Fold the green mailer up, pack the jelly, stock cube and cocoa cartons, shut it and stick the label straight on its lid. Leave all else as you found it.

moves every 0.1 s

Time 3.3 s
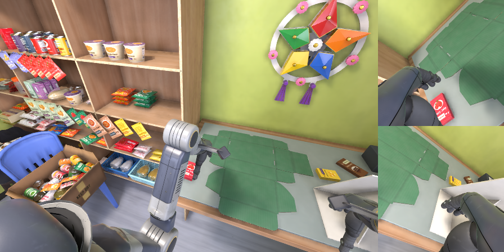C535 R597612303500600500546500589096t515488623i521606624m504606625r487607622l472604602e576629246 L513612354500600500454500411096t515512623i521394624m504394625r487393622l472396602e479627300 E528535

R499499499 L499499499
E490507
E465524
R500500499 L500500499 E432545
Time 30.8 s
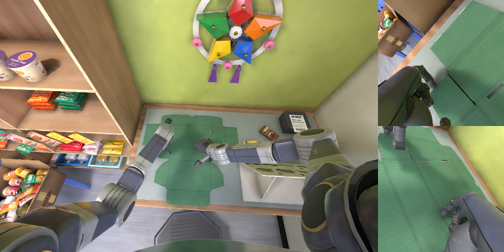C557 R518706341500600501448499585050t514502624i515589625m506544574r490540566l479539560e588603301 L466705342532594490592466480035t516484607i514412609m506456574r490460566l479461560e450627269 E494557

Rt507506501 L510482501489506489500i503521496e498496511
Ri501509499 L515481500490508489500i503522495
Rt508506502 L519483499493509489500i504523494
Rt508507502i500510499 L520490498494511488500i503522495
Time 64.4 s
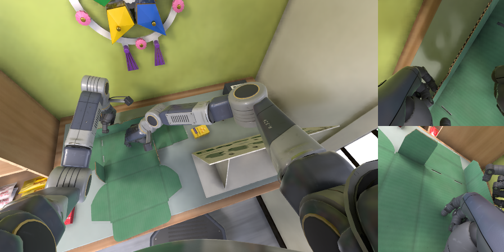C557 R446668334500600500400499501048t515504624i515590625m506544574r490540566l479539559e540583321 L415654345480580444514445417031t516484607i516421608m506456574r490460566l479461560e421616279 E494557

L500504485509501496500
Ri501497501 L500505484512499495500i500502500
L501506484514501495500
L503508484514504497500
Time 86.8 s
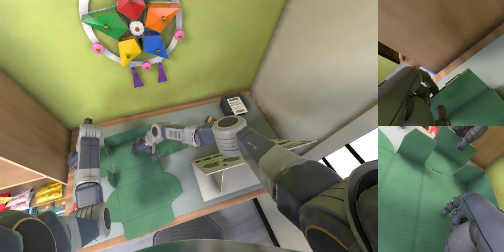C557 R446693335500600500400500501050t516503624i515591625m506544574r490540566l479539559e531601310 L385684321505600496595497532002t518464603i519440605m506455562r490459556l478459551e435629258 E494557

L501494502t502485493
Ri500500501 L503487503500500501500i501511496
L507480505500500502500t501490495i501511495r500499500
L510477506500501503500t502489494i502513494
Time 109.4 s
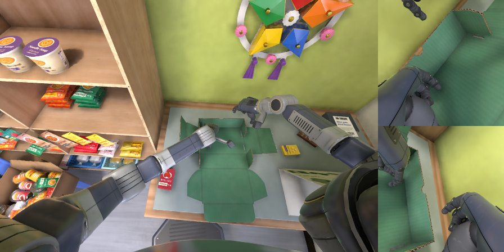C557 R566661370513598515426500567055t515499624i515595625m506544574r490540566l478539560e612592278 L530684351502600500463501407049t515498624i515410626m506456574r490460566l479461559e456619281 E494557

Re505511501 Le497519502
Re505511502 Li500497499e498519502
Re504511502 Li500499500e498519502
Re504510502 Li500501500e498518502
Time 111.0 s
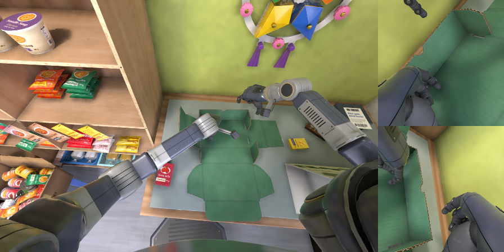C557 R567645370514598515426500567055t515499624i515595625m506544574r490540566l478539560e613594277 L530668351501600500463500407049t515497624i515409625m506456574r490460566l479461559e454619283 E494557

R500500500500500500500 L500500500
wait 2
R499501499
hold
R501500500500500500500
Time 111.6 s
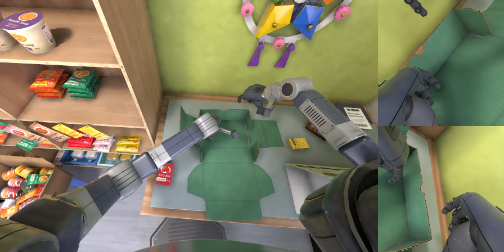C557 R568644371515598516426501567055t515499624i515595625m506544574r490540566l478539560e614593277 L530668352501600500463500407049t515497624i515409625m506456574r490460566l479461559e455619283 E494557

Re502496502
Re504491503
hold
Re503492502
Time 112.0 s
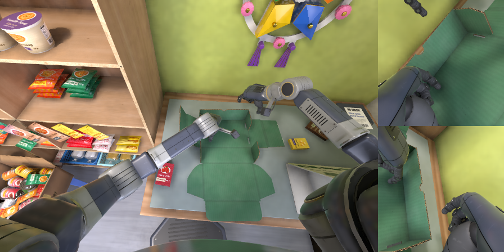C557 R568644370515598515426501567055t515499624i515595625m506544574r490540566l478539560e614591277 L530668351501600499463500407049t515497624i515409625m506456574r490460566l479461559e454619282 E494557

hold
hold
hold
R499499499
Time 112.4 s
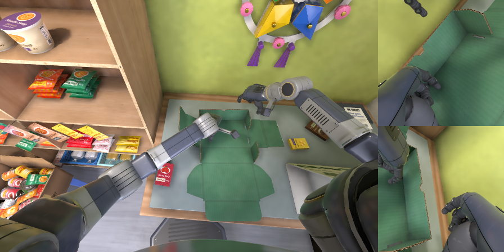C557 R568644370515598515426501567055t515499624i515595625m506544574r490540566l478539560e615589277 L530667351501600500463500407049t515497624i515409625m506456574r490460566l479461559e454619282 E494557

hold
R500500499 L500500499
Re498497501 Le501494500
Re497495501 Le501490499
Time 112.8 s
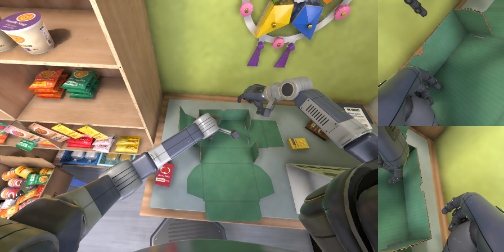C557 R567645370515598515426501567055t515499624i515595625m506544574r490540566l478539560e615590277 L530668351501600499463500407049t515497624i515409625m506456574r490460566l479461559e453619282 E494557

Re496494501 Le502489499
Re496494501 Le502488499
R499501499e496492500 L499501499e502485499
R499501499e495491500 Le502483499
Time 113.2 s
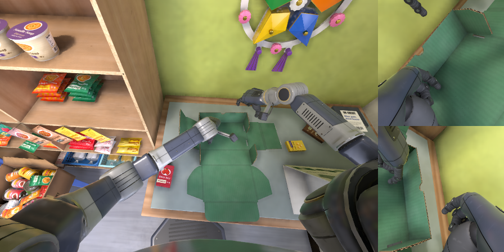C557 R568651370515598515426501567055t515499624i515595625m506544574r490540566l478539560e613592277 L530675351501600499463500407049t515497624i515409625m506456574r490460566l479461559e454620281 E494557

Re494490500 Le503481500
Re494490501 Le504480500
Re494489501 Li500500501e505480500
Re494489501 Le505479500
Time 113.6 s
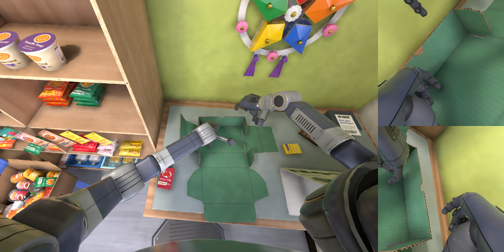C557 R568659370515598515426501567055t515499624i515595625m506544574r490540566l478539560e611596276 L530683351501600499463500407049t515497624i515409625m506456574r490460566l479461559e456620281 E494557

Re493489501 Le506478501
Re493489501 Le507477502
Re493488501 Le508477502
R499499499e493488502 L499500499e509477502
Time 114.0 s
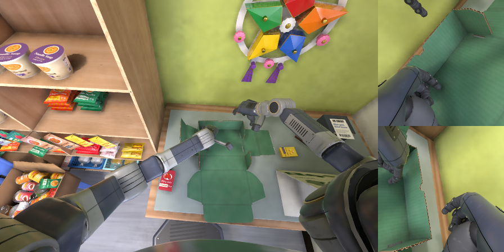C557 R568668370515598515426501567055t515499624i515595625m506544574r490540566l478539560e608600276 L530692351501600500463500407049t515497624i515410626m506456574r490460566l479461559e458619281 E494557

Re493488502 Le510476503
Re493488502 Le511476503
Re493489502 Li499500499e511478503
Re494491502 L499499498e510481503
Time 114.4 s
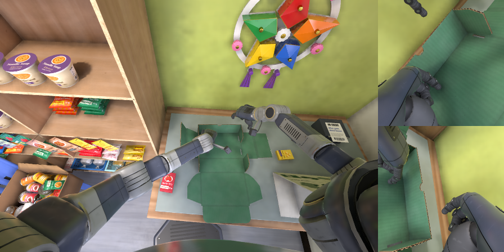C557 R568677370515598515426501567055t515499624i515595625m506544574r490540566l478539560e605603277 L530701351501600500463500407049t515497624i515410626m506456574r490460566l479461559e462618282 E494557

R499498499e495493502 Le509485502
Re496494502 Le508488502
hold
Re498497502 Le505494502
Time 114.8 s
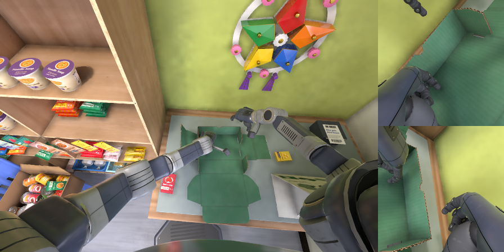C557 R567681370515598515426501567055t515499624i515595625m506544574r490540566l478539560e604605277 L529705351501600499463500407049t515497624i514409625m506456574r490460566l479461559e465617282 E494557

Li501500500
hold
hold
hold
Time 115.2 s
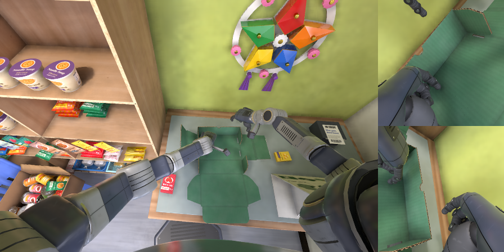C557 R567681370515598515426501567055t515499624i515595625m506544574r490540566l478539560e604605277 L530705351501600499463500407049t515497624i515409625m506456574r490460566l479461559e465617283 E494557

R503499497500506501500 L499508499
R507501495500514502500t500502500i501499500 L499516499
R511504493500523503500t500501500 L497517496i500498501
R516507493499530503500t500503500i500496500 Lt502494501
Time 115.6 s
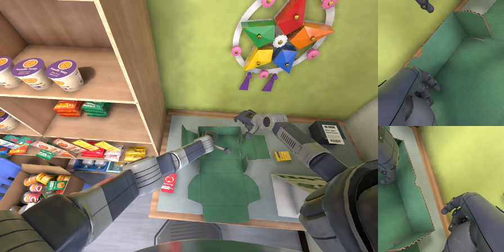C557 R572683369515598511446499584054t515500624i516594625m506544574r490540566l478539560e604607275 L532706354502600500463501407052t512502624i513413625m506456574r490460566l479461559e471614286 E494557

R519509494500533504500t500508501i500493501l500500499 L494517495t503493501i502495501
R521509494500535505500t500503500i500497499l501500500 Lt504493501i503495500
R522510493500536504500t500502497i500498497 Lt505491501i504493500
R523512492499537504500t500507499i500494500m500500499r500500499l500500499 Lt505490501i504492500
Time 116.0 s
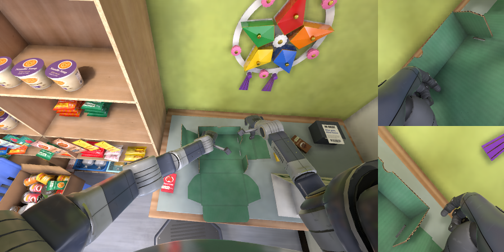C557 R581686365512599504496496600045t516506623i515588624m506544574r490540566l479539560e592620263 L532706354503600501463502407052t513502624i513413625m506456574r490460566l479461559e471614286 E494557

R523513492499537504500t500500499i500499498m500499500r500500501l499500500 Lt505489501i504492500
R523514492499536504500t500502494i500497492m500500501r500500501l500500501 Lt505488501i504491500
R523515491499536504500t500500493m500500501l501500501e479509501 Lt505488501i504491500
R524516491499536504500t499502493i499498492e488504506 Lt506487501
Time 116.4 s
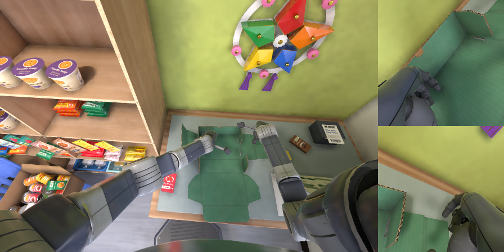C557 R590692360505600498549499587040t516509617i515583616m506544575r490540567l479539560e580627261 L532706354503600501463501407052t513501624i514412625m506456574r490460566l479461559e471614286 E494557

R524517492500536504500t500504491i500497493r500500499e493501510 Lt506487501i504490500
R523517492500536504500t500506498i500495499m500500499l500500499e498499514 Lt506486501i504490500
R523517492499536505500t500502497i501498496 Lt506485501
R522518493499536505500t500504499i501497499 Li504490499
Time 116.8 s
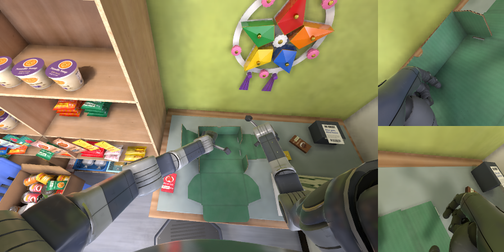C557 R600699355497600497587504549032t516514612i516579611m506544574r490540566l479539559e578627267 L532706354502600500463501407055t513500624i516406626m506456574r490460566l479461559e471614286 E494557

R520518493499535504500t500512497i501490497m500500498r500500498l500500498 Lt507484501
R518516494499531504500t500502499i500499500m500500501r500500501l500500501
R512514496500521503500t500505499i500494497m500500499r500500499l500500499 Lt508483501i502497500
R506513499500510501500t501495497i500505498m500500501r500500501l500500501 Lt508482501i501498500
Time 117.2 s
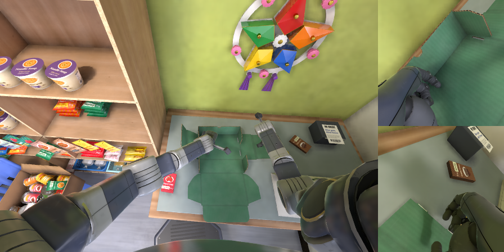C557 R606705352491600500599509512023t515520610i516573609m506544573r490540565l479539559e579624276 L532706354502600500463501407055t513500624i516405625m506456574r490460566l479461559e471614286 E494557

R501515501 Li501499500
R499516502 Lt509481501
R500511502t500498499i500502499 Lt509480501i501500500
R500505502 Lt510479501i501501500
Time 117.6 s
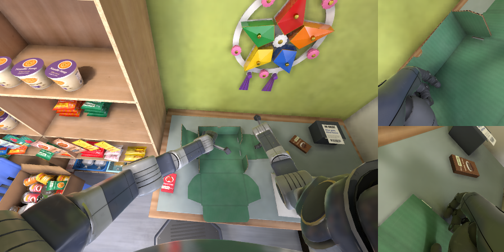C557 R605710352492600500599508511030t516516607i516578608m506544574r490540566l478539559e578623279 L532706354502600499462500407055t513501624i516405625m506456574r490460566l479461559e471614286 E494557

R496502502 Li500502500
R492501501 Lt510478501i500503501
R490501501 Lt510477501
R491502502500500501500 Lt511477501i500504501
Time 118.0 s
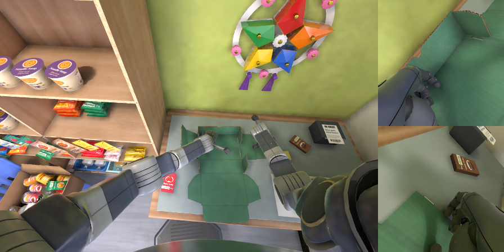C557 R602710352492600500599508511033t516516607i516583608m506544574r490540566l478539559e577624278 L532706354502600499462500408055t513500624i515406625m506456574r490460566l479461559e471614286 E494557

R494501502499500504500i500496500 Lt511476501i500505501
R496500501499500507500i501493500 Lt512476500
R498499501498500510500i501491500 Lt512475500i501506501
R499497501498500514500i501489499 Lt512474500i501507501
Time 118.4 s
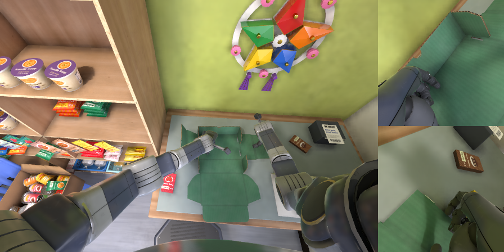C557 R601708352481598498598519510034t516516607i515585608m506544574r490540566l478539559e577624278 L532706354502600499462500408054t513500624i515406625m506456574r490460566l479461559e471614286 E494557

R500496501498500516500i501488499e510496501 Lt512474499
R499495501498500517500i501487498 Lt512474499i501507501
R498494501498500518500i502486498 Lt512473499i501508501
R496494501498500518500i502485497 Lt512474499
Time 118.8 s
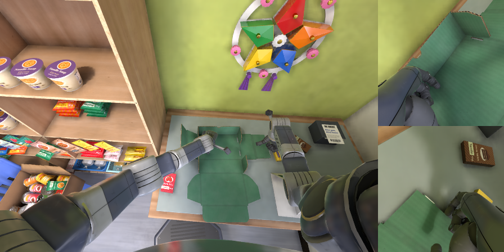C557 R601705352457590496590543509033t516516607i515584609m506544574r490540566l478539559e581621279 L531706354502600499462500408052t514498624i514407625m506456574r490460566l479461559e470614286 E494557

R495493502498499516500i502484497 Lt512474499i502509501
R493493502499499513500i502483496
R490492501499499510500i502483496 Li502509501
R488492501499499507500i502484497 Lt511475498i502510501
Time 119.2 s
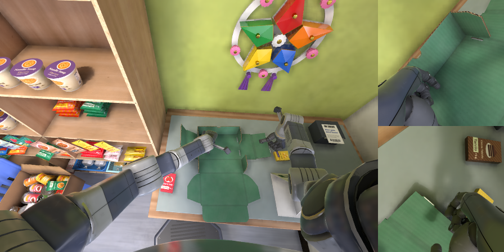C557 R601700352444583495583556508030t516516607i516578605m506544574r490540566l478539559e584619281 L531706354502600499462500407050t515497624i514407625m506456574r490460566l479461559e470614286 E494557

R491498501499499503500i502485498 Li503510501
R495505501500499498500i501489501 Li503511501
R500510502500499494500i500494502 Lt510477499
R503513502500499491500i499498504 Li502513501
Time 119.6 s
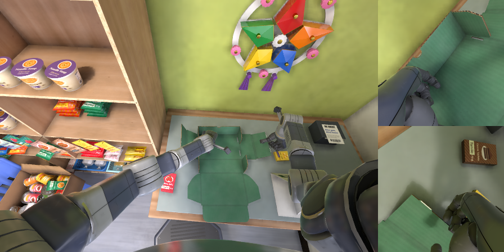C557 R603700352450586495586550508026t516516607i517569605m506544574r490540566l478539559e584620280 L532706354502600499462500407049t517495624i515407625m506456574r490460566l479461559e471614286 E494557

R501515501501499491500i499501504 Li502513501
R499516501501499491500i499502503 Lt509479499i502513501
R497515501500499492500i499502501 Lt508479500i502513501
R497513501500500494500i500501500 Lt507479500i501513501
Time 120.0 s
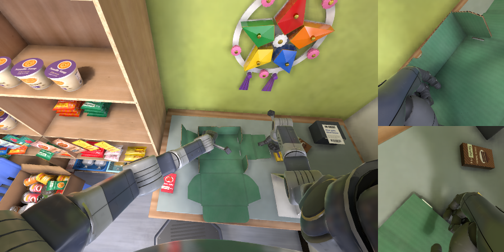C557 R604706352461592496592539509029t516516607i516575609m506544574r490540566l478539559e582621279 L532705354502600499462500407048t517496625i516408625m506456574r490460566l479461559e471614286 E494557

R495508501i500501500 Li501513501
R493504501i500501499 L492518494t506480500i501513501
R492502501
R491501500 Lt506480500
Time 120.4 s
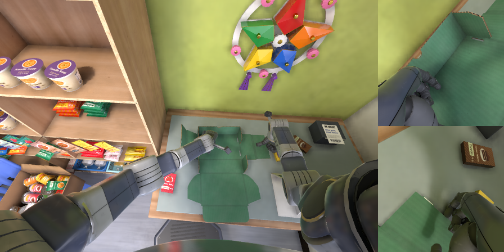C557 R602707352463593497592537509032t516516607i515581608m506544574r490540566l478539559e581621280 L532705354502600499462500407048t516496625i515409625m506456574r490460566l479461559e471614286 E494557

R491495500
R492489500 Lt506481500i502513501
R490484500i501491498
R487481500i501490498e500503491
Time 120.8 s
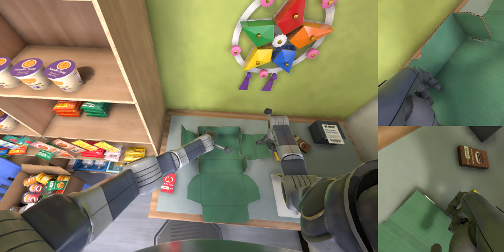C557 R600701352464593497593536509033t516516607i515585608m506544574r490540566l478539559e580623277 L532705354502600499463500407049t516497625i515410626m506456574r490460566l479461559e471614286 E494557

R485483500499499503500i502488498 Li502511500
R484489500499499505500i502488498 Lt505481499
R487496500i502488499
Ri501489500
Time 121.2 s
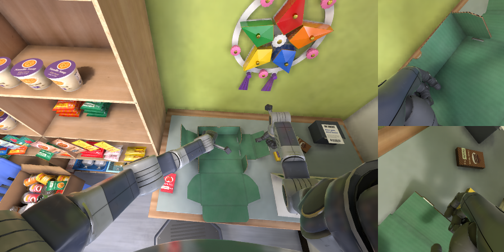C557 R597695352461592497592539509029t516516607i516577605m506544574r490540566l478539559e580623275 L532706354502600499463500407048t516496624i515409625m506456574r490460566l479461559e471613286 E494557

R492505501 Lt505482500
Ri500495502 Lt505483500
R493506501i500497503 Li502511501
Ri499499504 Lt505484500
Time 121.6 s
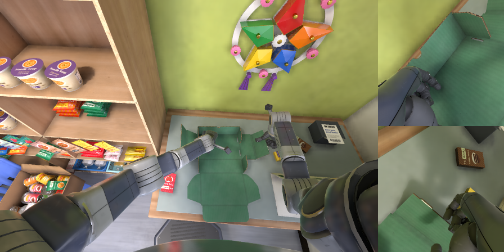C557 R597695352461592497592539509027t516516607i517572605m506544574r490540566l478539559e580623275 L532706354502600499463500407047t515495624i515410625m506456574r490460566l479461559e471613286 E494557

Ri499501504
R494507501i499502504 Lt505485500
R499510501499499499500i499503504
R506513501499499496500 Li502510501
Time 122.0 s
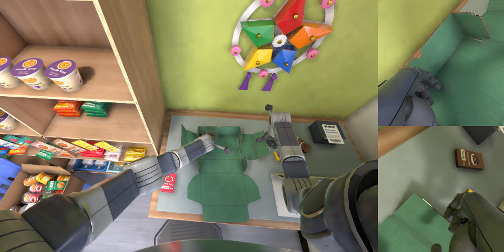C557 R599696352463593497593537509030t516516607i516578608m506544574r490540566l478539559e580623275 L532705354502600500463500407048t516496624i515410625m506456574r490460566l479461559e471614286 E494557

R509515501498498496500i499500503 Lt504485500
R510516500496498496500i500498501 Lt504485500
R508518501492496496500 Li502509501
R506518502489495497500i500499499 Lt504485501i502508501
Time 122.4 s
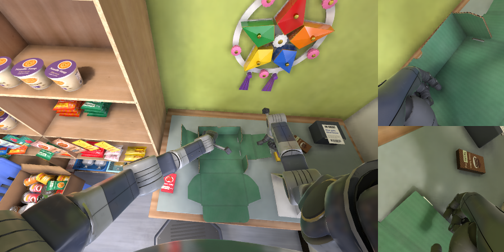C557 R603703352470594487594532511030t516516607i516578610m506544574r490540566l478539559e581621280 L532705354503600500463501407048t516496624i516411626m506456574r490460566l479461559e471614286 E494557

R503515501490495498500i500499498
R500511501493495500500i500500498
R494506501495496501500 Li501507501
R488502501496497501500i500501499 Lt503485500i501506500
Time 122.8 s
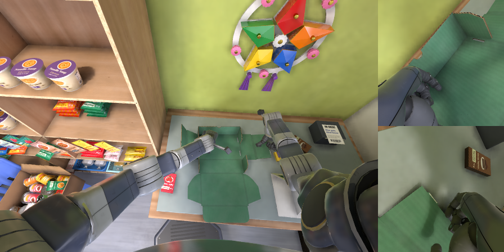C557 R602706351471593475593533514032t516516607i515581608m506544574r490540566l478539559e581616289 L532705354503600500463501407048t516497625i515412626m506456574r490460566l479461559e471614286 E494557

R486499501496497501500
R487495501495498503500i501495500 Li502505500
R489489501496499506500i501491500 Li502505501
R490485501497500508500i502487499 Lt504486500i502504501
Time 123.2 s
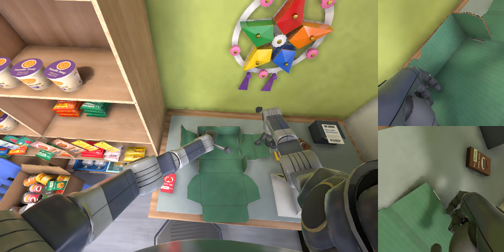C557 R599702351467590470592538513035t516516607i515588608m506544574r490540566l478539559e580615291 L532705354502600500463501407048t515497624i515412626m506456574r490460566l479461559e471614286 E494557

R489488501502503509500i502485499
R490492501507507509500i502485499
R489494501508508508500i502485499 Li502503501
R492493501506508504500i501495500
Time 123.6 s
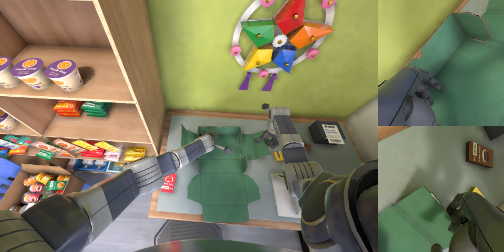C557 R596697352456588482588546509029t516516607i516575607m506543573r490540566l478539559e582619285 L532705354503600500463501407048t515496624i515411626m506456574r490460566l479461559e471614286 E494557

R490494501504505499500i500498500m500500501 Lt504487501
R489495501502502494500t500502499i500498500e497506491 Li502503500
R487497501501501489500i500499500e496505493
R486500501501501485500t500502500i500499500 Li501502500
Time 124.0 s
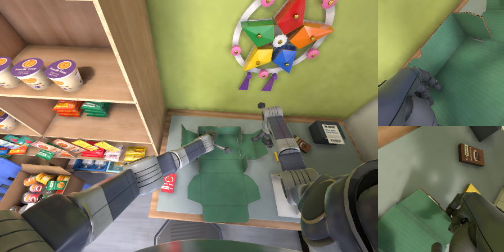C557 R592695352466593486593535507027t516517606i516576608m506543574r490540566l478539559e580621280 L532705354502600499463500407048t516496624i515411625m506456574r490460566l479461559e471614286 E494557

R487502501501500484500i500498500 Lt503488501
R491503501502500483500t500506499i501493498m500500498r500500498l501500499
R497503502503501485500t501512497i502487496m500500497r500500497l501500497 Li501502501
R503503502503502488500t501513497i502485495m500500497r500500497 Li501501501
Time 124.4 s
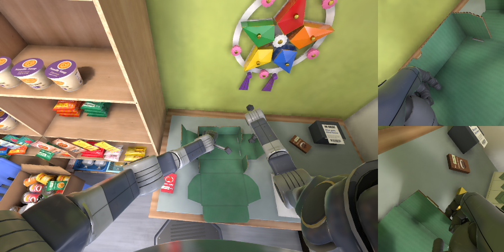C557 R590695352486599489599514507019t516524606i517572607m506543571r490540564l479539558e577623279 L532705354502600499463500407047t516496625i515410625m506456574r490460566l479461559e471613286 E494557

R505502502503503491500t501511497i502487495m500500497r500500497l501500497 Lt503489500
R505501502502503493500m500500497r500500497
R503501502502501496500t500503500i501495498m500500497r500500497l500501498 Lt504490500
Rt500502500i500496498m500500497r500500497l500500498
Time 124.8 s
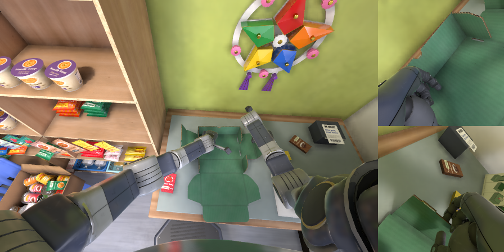C557 R593695352497600493600504504002t517535603i519561604m506543566r490540560l479540554e576623280 L532705354503600500463501407047t515496624i515411626m506456574r490460566l479461559e471614286 E494557

R500501502501500499500t500504499i501492498m500500497r500501497l500500498 Lt503491501i501500500
Rt502512495i502487496m500501498l500501498
R498494502500500499500t502512495i502487496m500501499r500501498
R496486502500500498500t502511496i502489497m500502499r499501498l500501499
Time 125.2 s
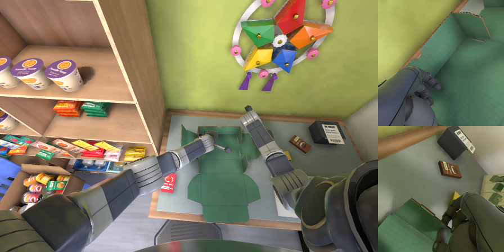C557 R592693352498600494600502503000t518539603i519555604m506544563r490541557l479541552e575624279 L532705354502600499463500407048t515496625i515411626m506456574r490460566l479461559e471614286 E494557

R493480502500500498500t502512494i502488495l500501499 Lt504491501i502499500
R489477502500500497500t502514492i502487494r500501499 Lt504492501
R484477502500500496500t502515490i503486492r500502499l500501499
R478478502500500495500t502516490i502485491 Li501499500
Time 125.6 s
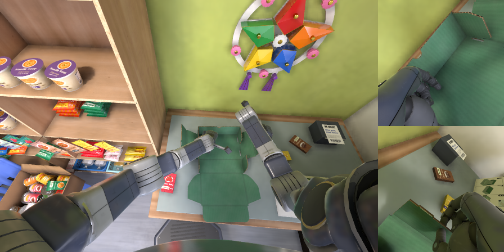C557 R587683352503600495600497503000t518540605i520554606m506545563r490543556l478542551e575624278 L532705354502600499463500407047t516496625i515410625m506456574r490460566l479461559e471613286 E494557

R474482502501500493500t502517489e496499507 Lt503493500
R472486502501500492500i503485490
R472491502502499493500 Li501498500
R473495502503498494500 Lt503494501
